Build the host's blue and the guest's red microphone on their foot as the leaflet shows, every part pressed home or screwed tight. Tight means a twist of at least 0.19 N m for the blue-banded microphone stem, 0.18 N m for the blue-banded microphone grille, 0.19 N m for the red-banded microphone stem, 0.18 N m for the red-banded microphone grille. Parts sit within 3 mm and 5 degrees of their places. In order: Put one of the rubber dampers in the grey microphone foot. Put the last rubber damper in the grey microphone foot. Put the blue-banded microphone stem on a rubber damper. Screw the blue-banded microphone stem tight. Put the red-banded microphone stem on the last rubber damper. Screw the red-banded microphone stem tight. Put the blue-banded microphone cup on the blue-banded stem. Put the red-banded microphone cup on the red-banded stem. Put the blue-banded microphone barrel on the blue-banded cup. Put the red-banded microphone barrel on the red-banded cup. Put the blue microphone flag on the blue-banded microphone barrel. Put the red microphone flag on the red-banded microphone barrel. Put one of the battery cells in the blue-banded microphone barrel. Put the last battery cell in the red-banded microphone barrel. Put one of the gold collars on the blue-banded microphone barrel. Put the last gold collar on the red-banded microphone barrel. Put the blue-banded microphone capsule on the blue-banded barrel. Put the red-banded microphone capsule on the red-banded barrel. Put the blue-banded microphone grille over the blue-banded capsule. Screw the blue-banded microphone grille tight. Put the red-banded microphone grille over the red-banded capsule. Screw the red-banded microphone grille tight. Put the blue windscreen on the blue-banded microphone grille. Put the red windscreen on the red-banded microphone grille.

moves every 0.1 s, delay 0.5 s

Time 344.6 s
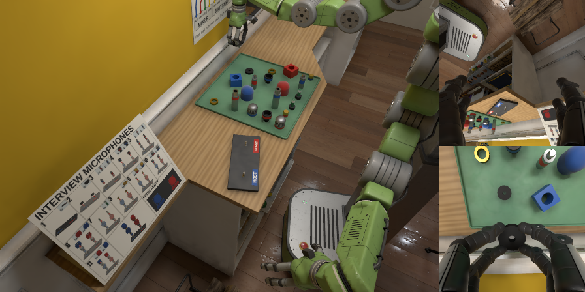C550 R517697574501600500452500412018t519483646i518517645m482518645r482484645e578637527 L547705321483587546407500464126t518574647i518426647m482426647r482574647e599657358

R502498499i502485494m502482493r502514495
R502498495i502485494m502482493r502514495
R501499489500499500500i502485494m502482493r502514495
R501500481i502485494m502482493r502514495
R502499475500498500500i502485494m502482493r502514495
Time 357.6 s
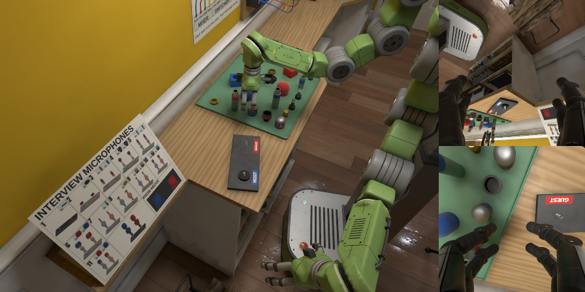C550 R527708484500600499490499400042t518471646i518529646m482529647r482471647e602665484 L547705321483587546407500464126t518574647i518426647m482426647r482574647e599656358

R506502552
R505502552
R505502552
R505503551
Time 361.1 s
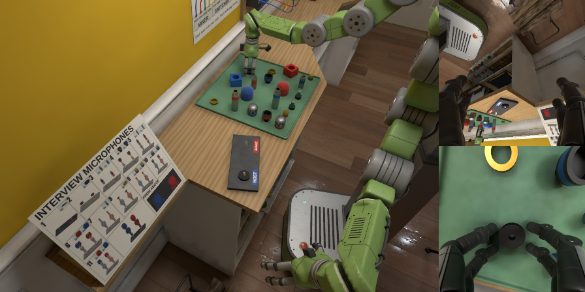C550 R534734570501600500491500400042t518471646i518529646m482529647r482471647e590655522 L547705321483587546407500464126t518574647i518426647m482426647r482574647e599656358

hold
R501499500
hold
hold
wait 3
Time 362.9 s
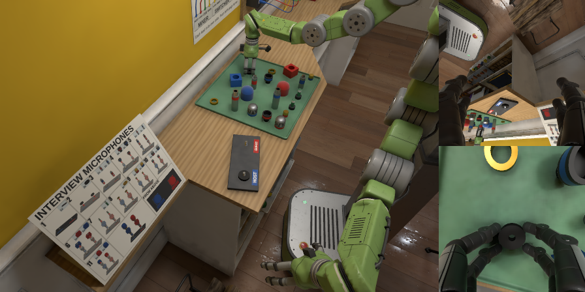C550 R534734570500600500491500400028t518479646i518523646m482522647r482478647e590655522 L547705321483587546407500464126t518574647i518426647m482426647r482574647e599656358

Rt500512496i500485495m500484494r500514494
Rr500514494
Rm500489496
Rt500506498i500486495r500514495
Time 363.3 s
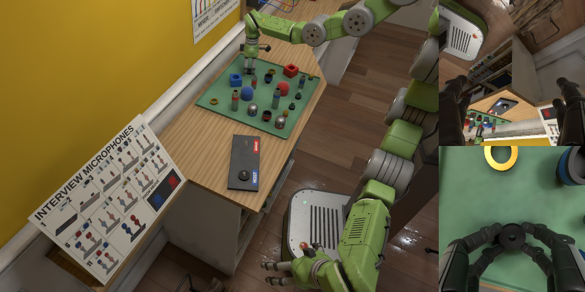C550 R534734570500600500491500400027t518478647i518522647m482521647r482482647e590655522 L547705321483587546407500464126t518574647i518426647m482426647r482574647e599656358

hold
R501499499
hold
hold
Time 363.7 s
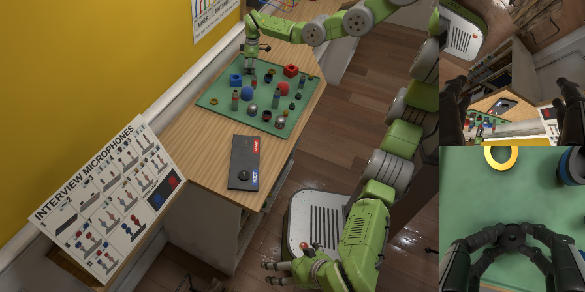C550 R534735570500600500491500400020t519484645i518520646m482517646r482483646e590655522 L547705321483587546407500464126t518574647i518426647m482426647r482574647e599656358

hold
R501497500
R501493500
R501487500
R501481499
R500474500
R501469499t500507497i500484494m500488495r500515494
R501462495t500509497i500482493m500486495r500517493
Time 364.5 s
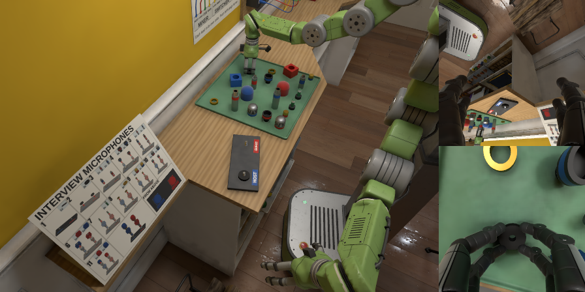C550 R534734570500600500491500400020t519484645i518520646m482517646r482483646e591656521 L547705321483587546407500464126t518574647i518426647m482426647r482574647e599656358

R500460487t499510496i500480492m500484494r500519492
R499466474
R499477462i500481493
R498488454r500518493
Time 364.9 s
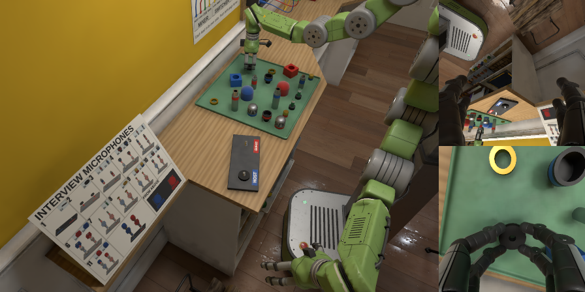C550 R534725570500600500491500400020t519484645i518520646m482517646r482483646e592655520 L547705321483587546407500464126t518574647i518426647m482426647r482574647e599656358

R497495451
R497499451
R497499451
R497499452
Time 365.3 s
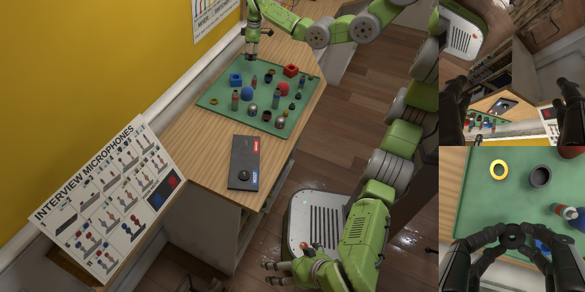C550 R533710562500600501491500400019t519485645i518519646m482516646r482484646e594657514 L547705322483587546407500464126t518574647i518426647m482426647r482574647e599656358

R497499452
R497499452
R497498452
R497498452499501500500
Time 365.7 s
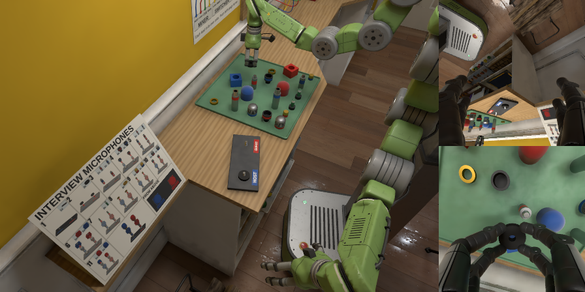C550 R532707542500600501491501400018t519485645i518519646m482516646r482484646e598661503 L547705321483587546407500464126t518574647i518426647m482426647r482574647e599656358

R497499452
R496499452
R497501452
R497502452
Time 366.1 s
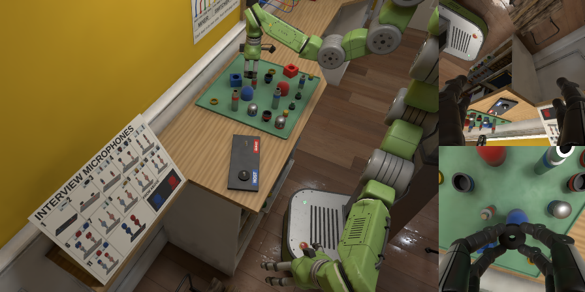C550 R530707521500600501491501400018t519485645i518519646m482516646r482484646e601663495 L547705321483587546407500464126t518574647i518426647m482426647r482574647e599656358

R497503452
R497503452
R497504452
R497506453
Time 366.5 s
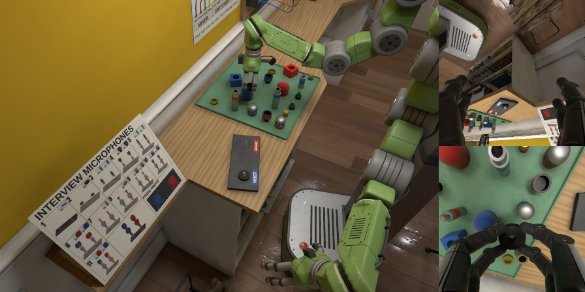C550 R528707499500600501490501401018t519485645i518519646m482516646r482484646e602665488 L547705321483587546407500464126t518574647i518426647m482426647r482574647e599656358

R496508453
R496510454
R497511457
R498516466
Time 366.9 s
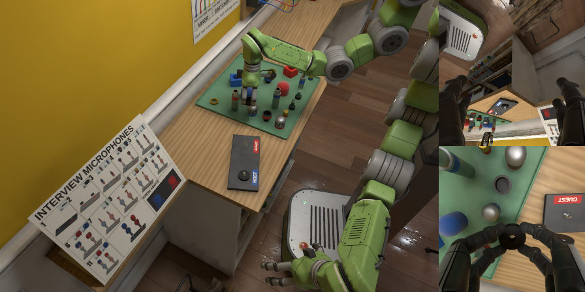C550 R527708478501600501490501401018t519485645i518519646m482516646r482484646e601666481 L547705321483587546407500464126t518574647i518426647m482426647r482574647e599656358

R499521477
R500523488
R501521495
R501516499
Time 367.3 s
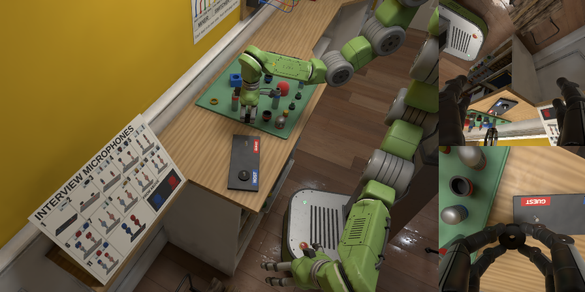C550 R525712458501600501490501401018t519485645i518519646m482516646r482484646e597666474 L547705321483587546407500464126t518574647i518426647m482426647r482574647e599656358

R501510501
R500504502
R501501502
hold
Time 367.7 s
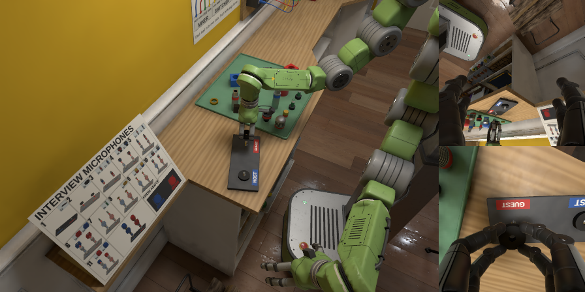C550 R524721448501600501490501401018t519485645i518519646m482516646r482484646e597667472 L547705321483587546407500464126t518574647i518426647m482426647r482574647e599656358

hold
hold
hold
hold
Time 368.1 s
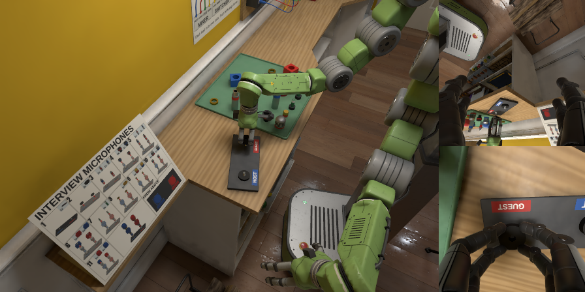C550 R524725448501600500490500401018t519485645i518519646m482516646r482484646e597668472 L547705321483587546407500464126t518574647i518426647m482426647r482574647e599656358

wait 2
R501500501
R502500501
R503501501
hold
R502501500
R502501500t499509497i501481493m501485494r501518493
hold
R501501501
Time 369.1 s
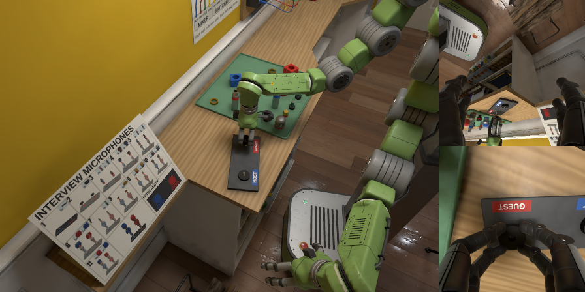C550 R524726448500600500490500401018t519485645i518519646m482516646r482484646e597668472 L547705321483587546407500464126t518574647i518426647m482426647r482574647e599656358

R501501501i501481493m501485494r501518493
R501501501i501481493m501485494r501518493
R501502501i501481493m501485494r501518493
R501503501i501481492m501485493r501518492
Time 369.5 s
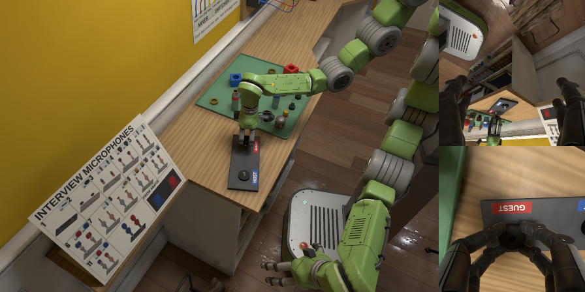C550 R525726448500600500490500401018t519485645i518519646m482516646r482484646e598668472 L547705321483587546407500464126t518574647i518426647m482426647r482574647e599656358

R501503500i501481492m501485493r501518492
R501503500i501481492m501485494r501518492
R501504501i501481492m501485494r501518492
R501504501i501481492m501485494r501518492
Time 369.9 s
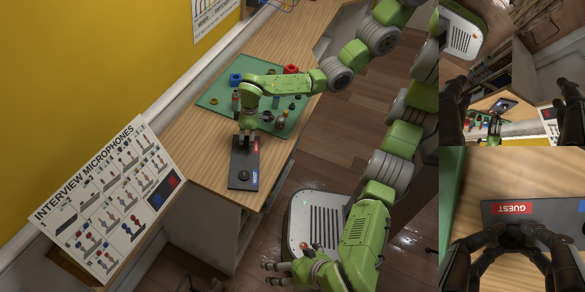C550 R524727448500600500490500401018t519484646i518519646m482516646r482484646e598668472 L547705321483587546407500464126t518574647i518426647m482426647r482574647e599656358

R501503501i501481492m501485494r501518492
R501503501i501481492m501485494r501518492
R501503501i501481492m501485494r501518492
R501502501i501481492m501485494r501518492
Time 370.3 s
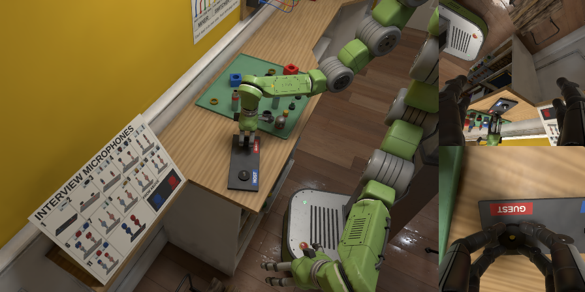C550 R524729448500600500490500401018t519484646i518518646m482516646r482484646e598669472 L547705321483587546407500464126t518574647i518426647m482426647r482574647e599656358

R501502501i501481492m501485494r501518492
R501502501i501481492m501485494r501518492
Ri501481492m501485494r501518492
R501501501i501481492m501485494r501518492
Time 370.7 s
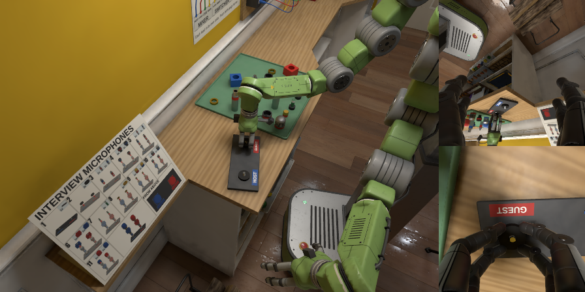C550 R525731448500600500490500401018t519484646i518518646m482516646r482484646e598669472 L547705321483587546407500464126t518574647i518426647m482426647r482574647e599656358

Ri501481492m501485494r501518492
R501501501i501481492m501485494r501518492
Ri501481492m501485494r501518492
Ri501481492m501485494r501518492
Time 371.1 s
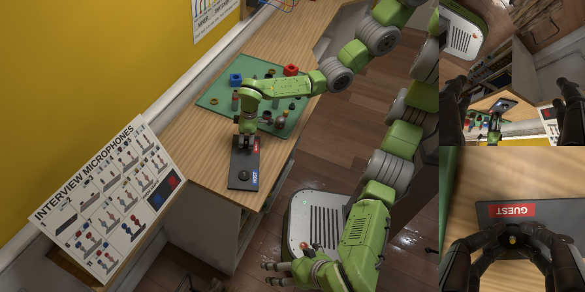C550 R524732448500600500490500400018t519484646i518519646m482516646r482484646e598669472 L547705321483587546407500464126t518574647i518426647m482426647r482574647e599656358

Ri501481492m501485494r501518492
Ri501481492m501485494r501518492
Ri501481492m501485494r501518492
Ri501481492m501485494r501518492
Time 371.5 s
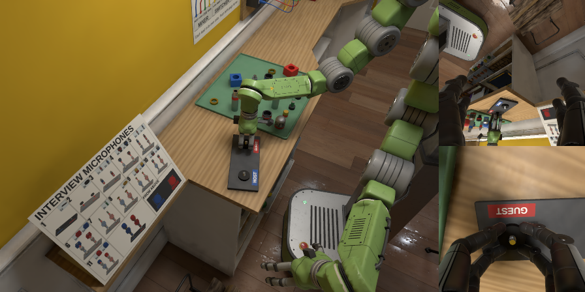C550 R524732448500600500490500401018t519484646i518518646m482516646r482484646e598669472 L547705321483587546407500464126t518574647i518426647m482426647r482574647e599656358

Ri501481492m502485494r501518492
Rt500505499i501490497m501492498r501509497
Rt500499500i500499500m500499500r500501500
Ri500501500m500501500r500499500
Rt500498500i500501500m500502500r500499500
Rt500498500i500502500m500502500r500498500
Rt500497500i500502500m500503500r500497500
R501500500t499490500i500509500m500511500r500490500
Rt499488500i500512500m500513500r500487500
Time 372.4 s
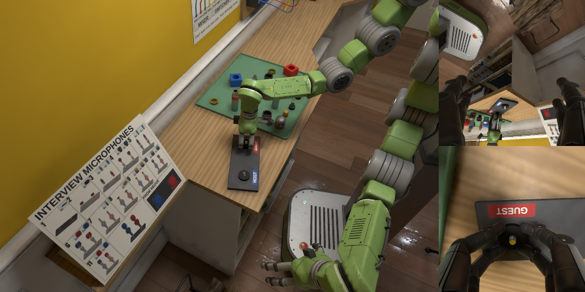C550 R524732448500600500490500401021t519483646i518520646m482517646r482482646e598669472 L547705321483587546407500464126t518574647i518426647m482426647r482574647e599656358

Rt500492500i500512500m500509500r500487500
Ri500510500r500490500
Rm500500501
Ri500504501r500497501
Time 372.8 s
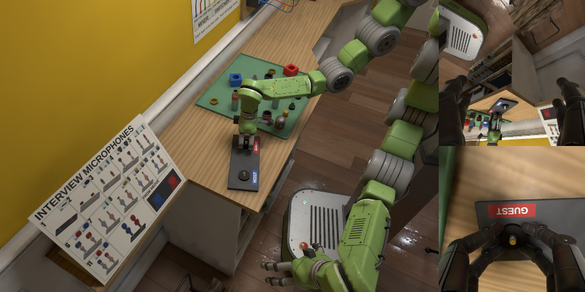C550 R524732448500600500490500401028t519479646i518523646m482521646r482479646e598669472 L547705321483587546407500464126t518574647i518426647m482426647r482574647e599656358

Ri500501501r500499501
Ri500495501r500504501
Ri500493500r500505500
R501500501i500492500r500506500 L501498501
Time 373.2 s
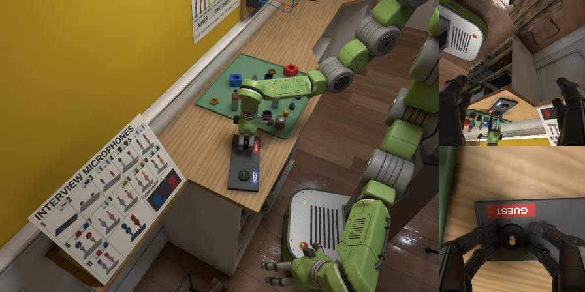C550 R524732448500600500490500401048t519471646i518535646m482529646r482467646e598669472 L547705321483587546407500464126t518574647i518426647m482426647r482574647e599656358

R501495501i500493500r500505500e500493500 L501493501e500494499
R501487501r500504500e500485500 L501486501e500486499
R501479501i500499500r500501500e499479499 L501479501e499480499
R502479501i500501500r500499500e499478499 L502479501e500480499
R501483501e499483499 L502483501e500484499
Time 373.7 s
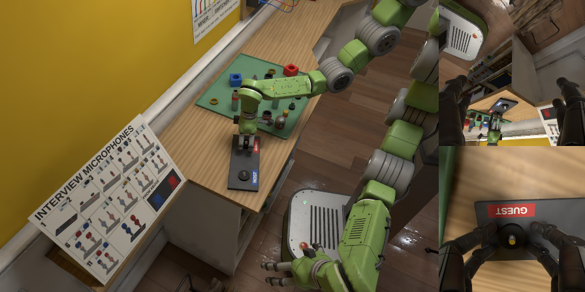C550 R524732448500600500490500401046t519471646i518532647m482529647r482468647e598669472 L547705321483587546407500464126t518574647i518426647m482426647r482574647e599656358

R501492500
L501497501
hold
hold
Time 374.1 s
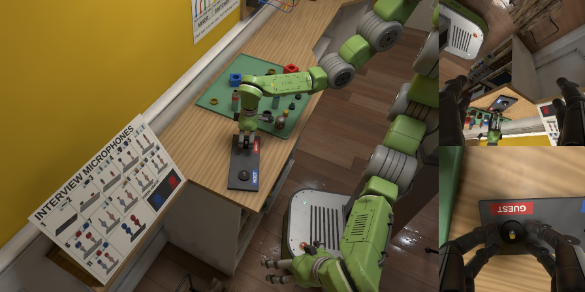C550 R524726448500600500490500401041t519471646i518527647m482529647r482472647e598661472 L546699321483587546407500464126t518574647i518426647m482426647r482574647e599649358

hold
Rt500500501
Rt500495502i500506501m500505501r500494501
R501499501t500481504i500520503m500519503r500481503 L501499500
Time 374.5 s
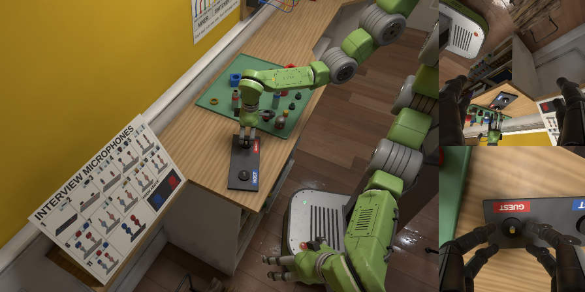C550 R525723448500600500490500401042t519471646i518528647m482529647r482471647e598660472 L547696321483587546407500464126t518574647i518426647m482426647r482574647e599647358

Rt500466502i500532502m500532502r500469502
Rt500466499i500534499m500534499r500467499
Rt500475497i500528497m500528497r500472497
Rt500487497r500483497
Rm500508498
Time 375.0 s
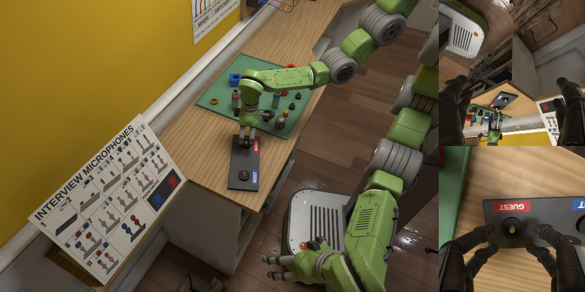C550 R525723448500600500490500401055t519464649i518535648m482535648r482465648e598660472 L547696321483587546407500464126t518574647i518426647m482426647r482574647e599647358

hold
hold
R503495504t500510500i500495500m500495500r500505500
R505490508500499500500t500513500i500489500m500490500r500511500
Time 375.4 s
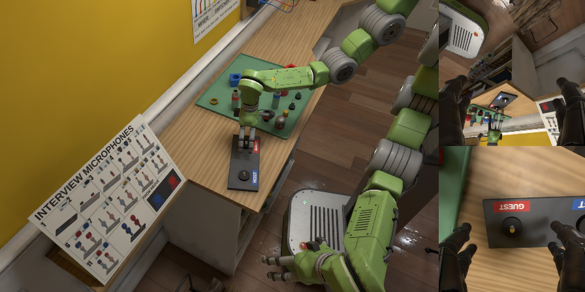C550 R524723448500600500490500401126t519428647i518572647m482572648r482429647e598660472 L547696321483587546407501464126t518574647i518426647m482426647r482574647e599647358

R508485513t500511500i500489500m500488500r500512500
R511482517500499500500t500507499i500490499m500489499r500511499
R513478522500498500500t500505500i500490500m500489500r500511500
R516475526500497500500t500505500i500489500m500489500r500511500
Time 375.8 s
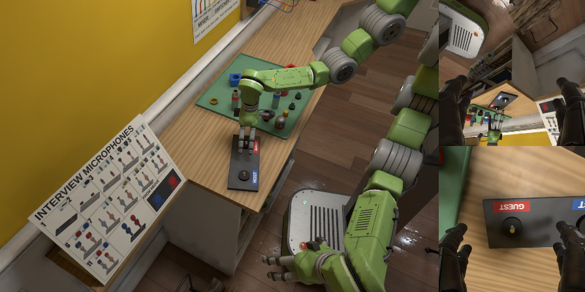C550 R525722449500600500490500400126t519428647i518573647m482573647r482428647e598660472 L547696321483587546407500464126t518574647i518426647m482426647r482574647e599647358

R521476532501497500500t500505500i500489500m500488500r500512500
R525479538501497499500t500506500i500489500m500489500r500511500
R527485541500497499500t500507500i500489500m500488500r500512500
R528491542500497499500t500508500i500489500m500488500r500512500
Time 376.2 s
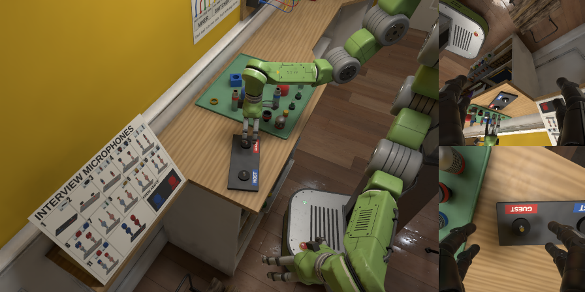C550 R529715456500600500492500400101t519442647i518558647m482558647r482443647e603661476 L547696321483587546407501464126t518574647i518426647m482426647r482574647e599647358

R529497543501497499500t500509500i500488500m500488500r500512500
R530500543501496499500t500509500i500488500m500490500r500506500
R531500543501496499500t500509500i500495500m500495500r500505500
R531500544501497500500t500510500i500495500m500496500r500504500
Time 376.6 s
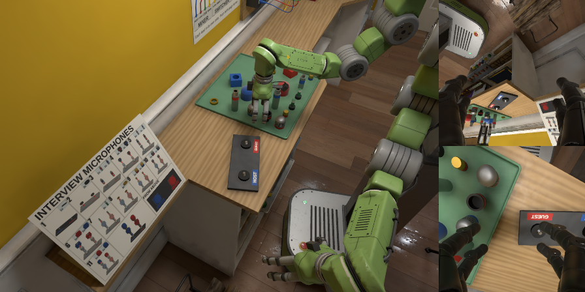C550 R538706471499600499497499400081t519449647i518545647m482544647r482456647e613662481 L547696321483587546407501464126t518574647i518426647m482426647r482574647e599647358

R531500544501497500500t500501499i500497499m500497499
R531500544501497499500t500505499i500488498m500489498r500511498
R531501544501497499500t500504500i500499500m500499500r500501500
R531502543501497499500
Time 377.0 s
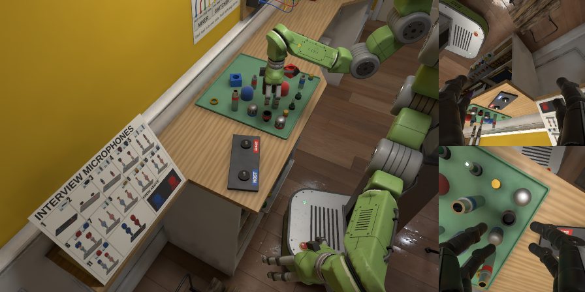C550 R551705489500600499502499400057t519460647i518533647m482532647r482467647e625662484 L547696321483587546407500464126t518574647i518426647m482426647r482574647e599647358

R531504542501497499500t500501501i500504501m500504501r500497501
R532506542501496500500t500502500i500502500r500498500
R533509540501496500500m500501500
R533511537501497499500
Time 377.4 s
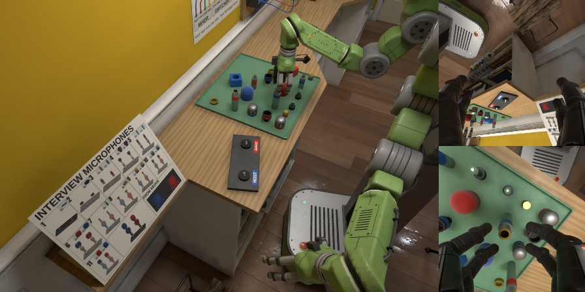C550 R563705507499600499506499400043t519466646i518526646m482525646r482474646e634662483 L547696321483587546407500464126t518574647i518426647m482426647r482574647e599647358

R531512532501498499500
R528511527501498499500
R522510522501498500500
R517508518501498500500
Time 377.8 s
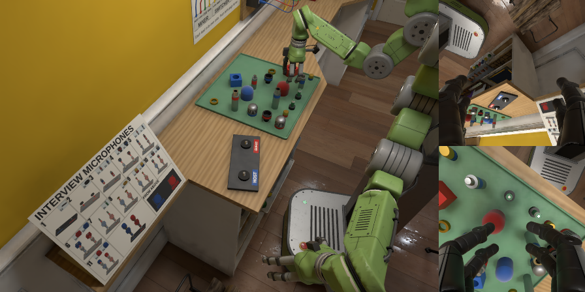C550 R577707525499600499512499401045t519469647i518530647m482529647r482471647e637661481 L547696321483587546407500464126t518574647i518426647m482426647r482574647e599647358

R512506513
R509504508501499499500
hold
hold
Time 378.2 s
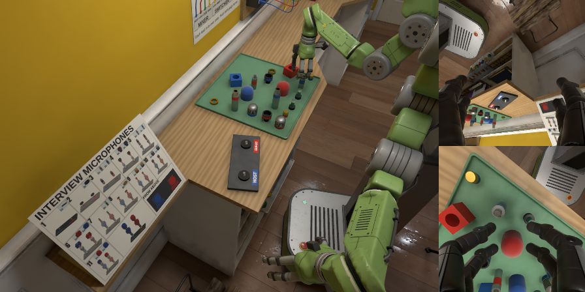C550 R588712536499600499515499401044t519470646i518530647m482530647r482470647e637662479 L547696321483587546407500464126t518574647i518426647m482426647r482574647e599647358

hold
hold
hold
R501501500
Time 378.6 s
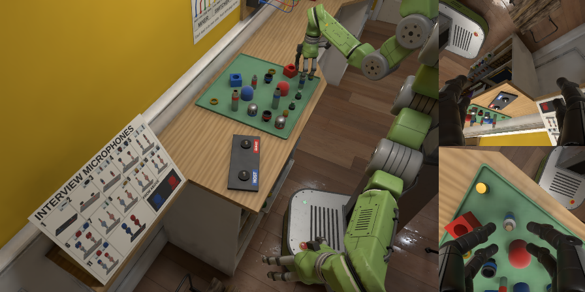C550 R592714540500600500517500401044t519470646i518530647m482530647r482470647e637662479 L547696321483587546407500464126t518574647i518426647m482426647r482574647e599647358

hold
hold
hold
R502504502t500505500i500495500m500495500r500505500
R503509503
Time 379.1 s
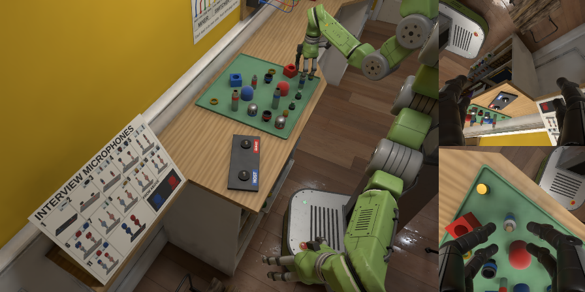C550 R592714540500600500517500401044t519470646i518530647m482530647r482470647e637662479 L547696321483587546407500464126t518574647i518426647m482426647r482574647e599647358

R504513504t500505500i500495500m500495500r500505500
R503515504t500505500i500495500m500495500r500505500
R503515503t500503499i500495499m500495499r500505499
R502515501t500501500i500498500m500498500r500502500
R501513501t500503499i500495499m500495499r500504499
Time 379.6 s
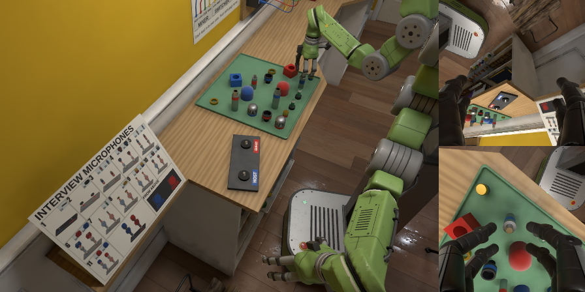C550 R592716540500600500516500401037t519473646i518527647m482527647r482473647e637662479 L547696321483587546407500464126t518574647i518426647m482426647r482574647e599647358

R501510500t500508498i500489497m500489497r500510497
R501508500t500501500i500498500m500498500r500502500
R501505500t500498501i500504501m500504501r500497501
R501502500
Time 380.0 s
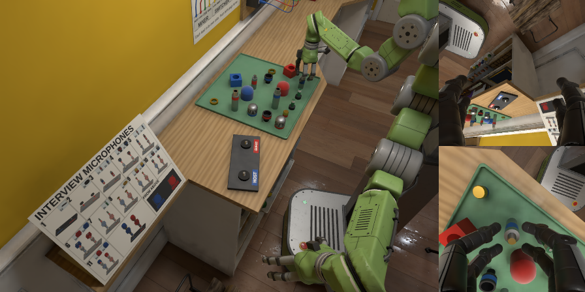C550 R593722541500600500517500401028t519477646i518522646m482522646r482478646e637664479 L547696321483587546407500464126t518574647i518426647m482426647r482574647e599647358

R501501501
hold
hold
Rt500502500i500498500m500498500r500502500
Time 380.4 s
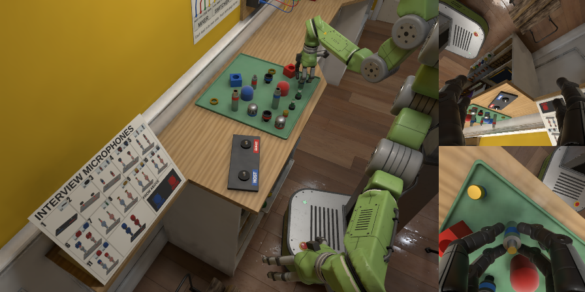C550 R593726541500600500517500401022t519480646i518518646m482518646r482482646e637664479 L547696321483587546407500464126t518574647i518426647m482426647r482574647e599647358

Rt500504500i500496500m500496500r500504500
Rt500504500i500496500m500496500
Rt500504500i500496500m500496500r500504500
Rt500504500i500496500m500496500r500504500
Rt500504500i500496500m500496500r500504500
Rt500504500i500496500m500496500r500504500
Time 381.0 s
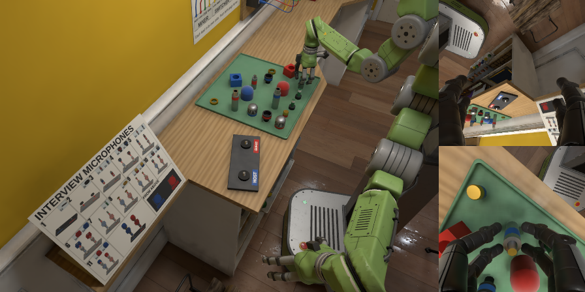C550 R593726541500600500516500401026t519479646i518521646m482521646r482479646e637664479 L547696321483587546407500464126t518574647i518426647m482426647r482574647e599647358

Rt500504500i500496500m500496500r500504500
Rt500504500i500496500m500496500r500504500
Rt500504500i500496500m500496500r500504500
Rt500504500i500495500m500495500r500504500
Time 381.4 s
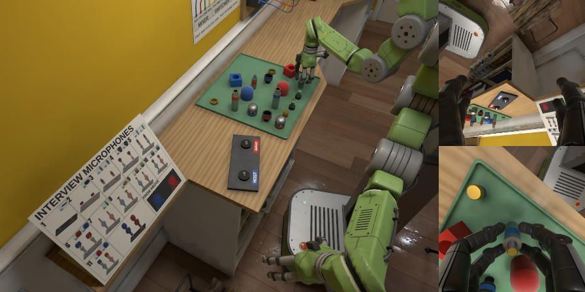C550 R593726541500600500517500401015t519485646i518516646m482516646r482484646e637664479 L547696321483587546407500464126t518574647i518426647m482426647r482574647e599647358

Rt500504500i500495500m500495500r500504500
Rt500504500i500495500m500495500r500504500
Ri500495500m500496500r500505500
Rt500506497i500491496m500491496r500509496
